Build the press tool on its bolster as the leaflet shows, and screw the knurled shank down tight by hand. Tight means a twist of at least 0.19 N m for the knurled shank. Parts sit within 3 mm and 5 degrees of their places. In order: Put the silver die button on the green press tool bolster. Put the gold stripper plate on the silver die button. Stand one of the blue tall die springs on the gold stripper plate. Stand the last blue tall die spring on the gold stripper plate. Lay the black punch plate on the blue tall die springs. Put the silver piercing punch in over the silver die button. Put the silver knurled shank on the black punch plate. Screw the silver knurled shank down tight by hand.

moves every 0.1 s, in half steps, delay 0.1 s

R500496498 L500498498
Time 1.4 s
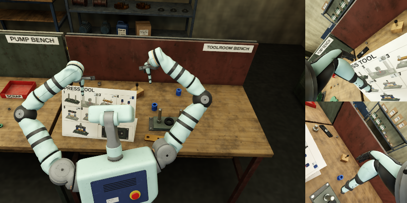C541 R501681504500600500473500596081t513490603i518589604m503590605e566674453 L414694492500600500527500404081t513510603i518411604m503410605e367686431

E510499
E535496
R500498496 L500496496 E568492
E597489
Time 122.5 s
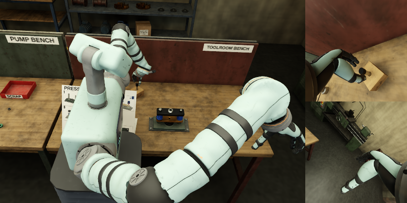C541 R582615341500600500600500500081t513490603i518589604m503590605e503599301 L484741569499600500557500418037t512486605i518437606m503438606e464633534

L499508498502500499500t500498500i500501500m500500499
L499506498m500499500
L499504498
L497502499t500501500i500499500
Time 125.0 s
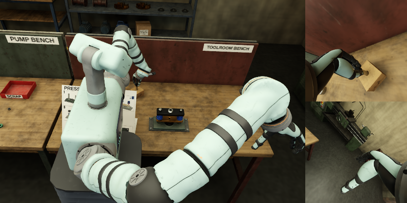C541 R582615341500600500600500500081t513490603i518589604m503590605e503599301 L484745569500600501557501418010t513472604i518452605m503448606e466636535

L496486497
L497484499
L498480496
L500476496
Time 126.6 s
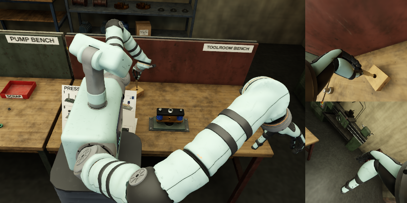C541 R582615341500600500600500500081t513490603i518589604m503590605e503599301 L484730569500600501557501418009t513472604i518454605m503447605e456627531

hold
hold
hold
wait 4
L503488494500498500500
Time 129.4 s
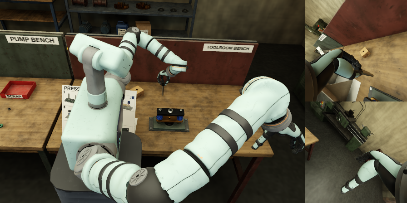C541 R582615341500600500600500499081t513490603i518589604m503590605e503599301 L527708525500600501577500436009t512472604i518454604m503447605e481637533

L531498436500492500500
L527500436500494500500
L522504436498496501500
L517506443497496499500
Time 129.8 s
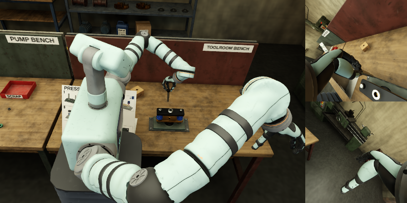C541 R582615341500600500600500500081t513490603i518589604m503590605e502599301 L534708511500600501580501440009t512472604i518453605m503447605e493642531

L511508453499496498500
L509506466
L506504477500498500500e523502488
L501500488
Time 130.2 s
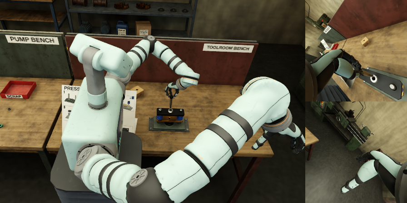C541 R582615341500600500600500500081t513490603i518589604m503590605e502599301 L537710500500600501581500442009t512472604i518453605m503447605e501646527

hold
L497496499
hold
hold
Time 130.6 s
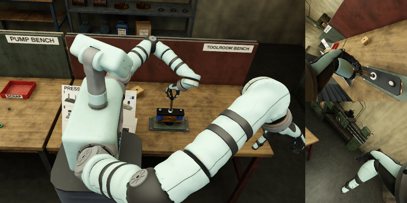C541 R582615341500600500600500500081t513490603i518589604m503590605e502600301 L537711499500600501582500442009t512472604i518453605m503447605e503645527

hold
hold
L499498498
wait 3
L498498501499500503500
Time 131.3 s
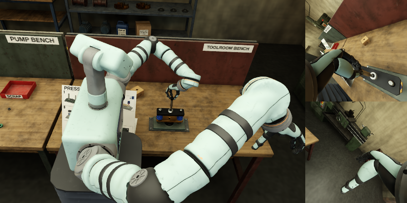C541 R582615341500600500600500500081t513490603i518589604m503590605e502600301 L537711499500600501582500442009t512472604i518453605m503447605e503645527

L498500501
L500502500500500504500
L503506501498500505500
L501508502499500503500
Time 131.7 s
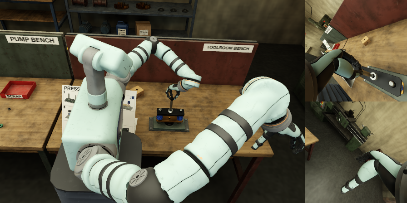C541 R582615341500600500600500500081t513490603i518589604m503590605e502600301 L538712499497600500582503442009t512472604i518453605m503447605e504646526

L497510499
L497512499
L497510499
L499510498
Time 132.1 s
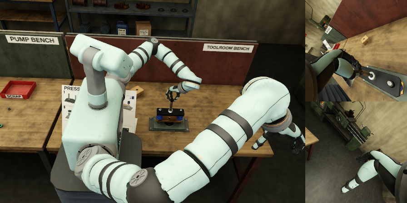C541 R582615341500600500600500500081t513490603i518589604m503590605e502600301 L538715499496600500582503442009t512472604i518453605m503447605e505647526

L499510498
L497510499
L497512499500500500500t502487496i499505498
L497512499
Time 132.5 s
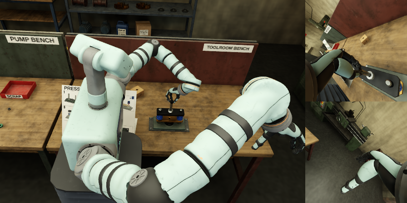C541 R582615341500600500600500500081t513490603i518589604m503590605e502600301 L538719499496600500582504442009t512472604i518453605m503447605e505649526

L497510499
L497508499
L499506498
L499504498
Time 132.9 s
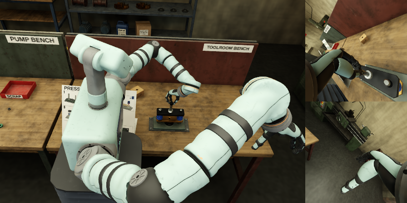C541 R582615341500600500600500500081t513490603i518589604m503590605e502600301 L538722499496600500582504442009t513472604i517454605m503448605e506651525

L497500499
hold
hold
L497500499
L497502499
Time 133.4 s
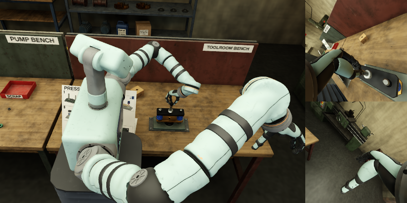C541 R582615341500600500600500500081t513490603i518589604m503590605e502600301 L538722499496600500582504442009t513472604i517454605m503448605e506652525

L499504498
L498506496
L496508497
L497510499
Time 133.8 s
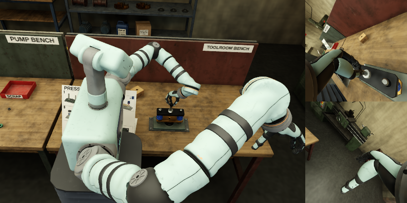C541 R582615341500600500600500500081t513490603i518589604m503590605e502600301 L538724499496600500582504442009t513472604i517454605m503448605e506653525

L499510498
L497510499
L497512499
L497512499t500487496i500504499m501509496
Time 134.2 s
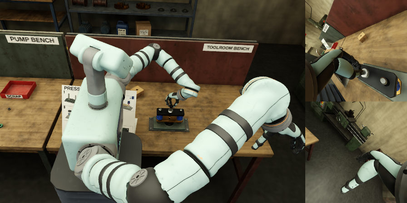C541 R582615341500600500600500500081t513490603i518589604m503590605e502600301 L538727499496600500582504442008t513472604i517454605m503448605e507655525

L498510501
L498510501
L499510498
L499508498
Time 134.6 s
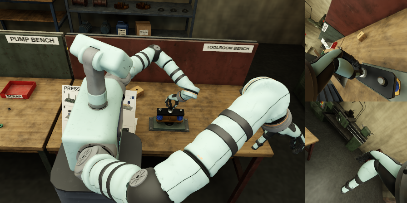C541 R582615341500600500600500500081t513490603i518589604m503590605e502600301 L538731500496600500582504442008t513472604i518454605m503448605e507657525

L498504501
L497502499
hold
hold
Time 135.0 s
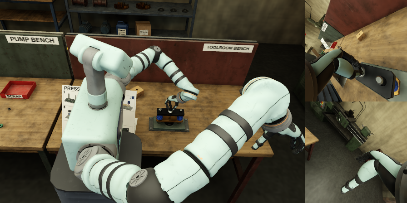C541 R582615341500600500600500500081t513490603i518589604m503590605e502600301 L538733499496600500582504442008t513472604i518454605m503448605e507658524

Lt500490497i499503499m501507497
Lt500497499i500501499m500502499
Lt500501500i500499500m500499500
Lt500501500i500499500m500499500
Lt500502500i500498500m500499500
Lt500502500i500497500m500498500
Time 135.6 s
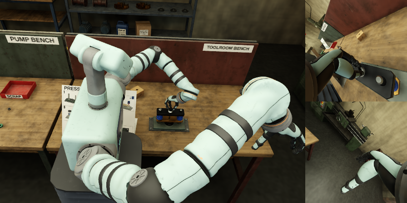C541 R582615341500600500600500500081t513490603i518589604m503590605e503600301 L538733499496600500582504442012t513473605i518453605m503446606e507658524

Lt500506500i500492500m500495500
Lt500510500i500486501m500490500
Lm501493500
Li500493500m501497500
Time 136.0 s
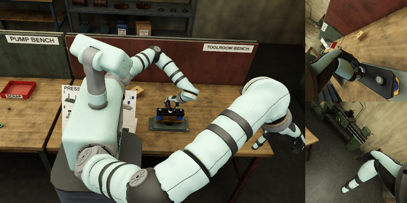C541 R582615341500600500600500500081t513490603i518589604m503590605e502600301 L538733499496600500582504442028t513481605i518442606m503438606e507658524

hold
hold
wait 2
L498484501501500497500t500502500i500498500m500498500
L498472501500498496500t500507500i500492500m500493500
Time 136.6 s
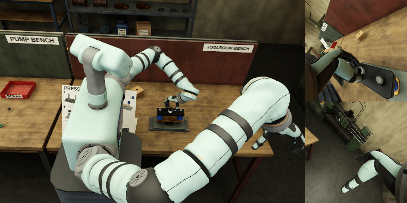C541 R582615341500600500600500500081t513490603i518589604m503590605e502600301 L538732499496600500582503442034t513484605i518438605m503437606e507658524

L494464510502494495500t500513500i500487500m500487500
L487462527502490495500t500512500i500488500
L475472547500488496500
L463486566499486498500
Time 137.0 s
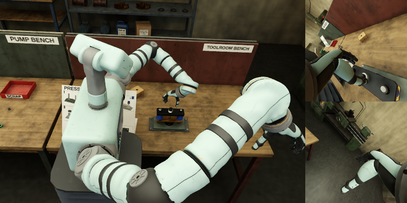C541 R582615341500600500600500500081t513490603i518589604m503590605e502600301 L537725504500600500585500447059t512496605i518425606m503425606e503653527

L456492574500482500500
L451496574501482502500
L449496570501482502500
L446494563500480500500m500499500
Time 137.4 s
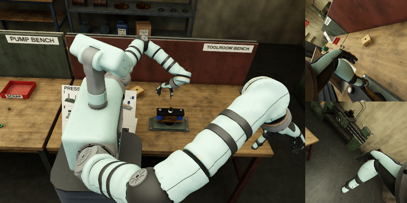C541 R582615341500600500600500500081t513490603i518589604m503590605e502600301 L527724521500600500591500458062t512498605i518423605m503424606e490648532

L439496560502478499500
L435500556502476499500
L431502553500476500500
L427502550501476502500
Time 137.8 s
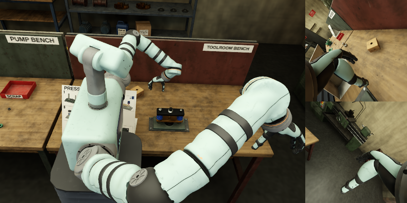C541 R582615341500600500600500500081t513490603i518589604m503590605e503600301 L514725535501600500597499475063t512498605i518423605m503423606e478641535

L428502543501476502500
L428504539500476500500
L425506534500476500500
L421508531500476500500
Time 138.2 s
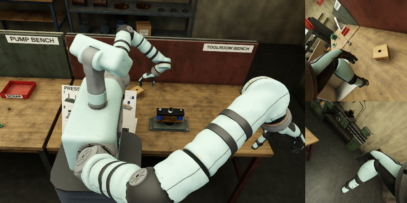C541 R582615341500600500600500500081t513490603i518589604m503590605e503600301 L499726545500600500600500494063t512498605i518423605m503423606e469635534

L417508524500478500500
L415506519500480500500
L413504511500480500500
L412504502501482502500
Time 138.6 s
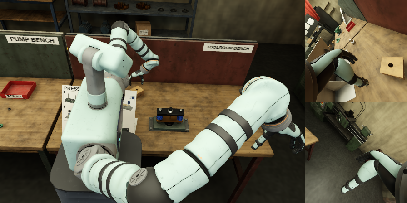C541 R582615341500600500600500500081t513490603i518589604m503590605e503600301 L481729551500600500599500511063t512498605i518423605m503423606e463630533

L414506496501484502500
L415506494500484500500
L411506491500486500500
L410504489500488500500
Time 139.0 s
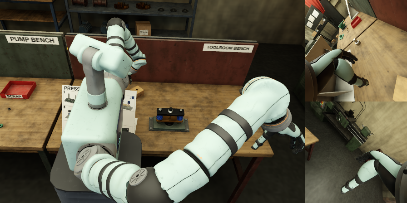C541 R582615341500600500600500500081t513490603i518589604m503590605e503600302 L461731551500600500597500523063t512498605i518423605m503423606e459625531

L411504491500488500500
L411504491500488500500
L414506492500488500500
L417508493501488502500
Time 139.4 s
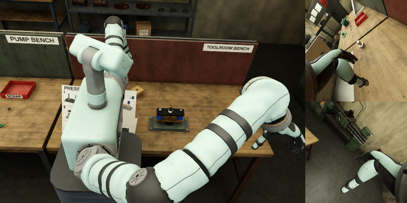C541 R582615341500600500600500500081t513490603i518589604m503590605e503600302 L442733550501600500595499532063t512498605i518423605m503423606e456622529

L417508493501490502500
L416508491500492500500
L415510489500492500500
L415512489500492500500
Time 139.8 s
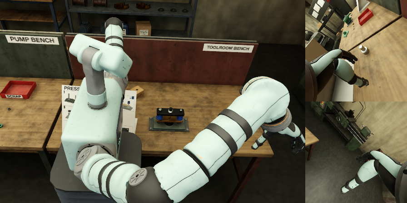C541 R582615341500600500600500500081t513490603i518589604m503590605e503600302 L423736549501600500592499540063t512498605i518423605m503423606e456624530

L415516486500492500500
L415518485501492502500
L417518485501492502500
L420518486501492502500e501560518
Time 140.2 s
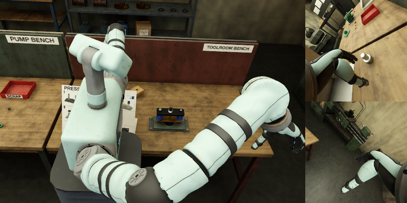C541 R581615341500600500600500500081t513490603i518589604m503590605e503600302 L404740547500600500589500546063t512498605i518423605m503423606e458633534

L430518488
L434516483500494500500
L454510486
L470502491
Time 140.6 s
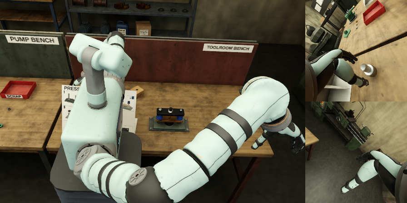C541 R581615341500600500600500500081t513490603i518589604m503590605e503600301 L390745545500600500587500549063t512498605i518423605m503423606e457645537

L486498494
hold
hold
hold
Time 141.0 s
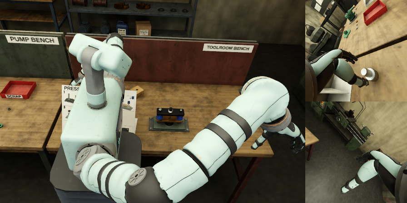C541 R581615341500600500600500500081t513490603i518589604m503590605e503600301 L387745545500600500587500549063t512498605i518423605m503423606e455648537

hold
hold
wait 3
L501500497
L501506497
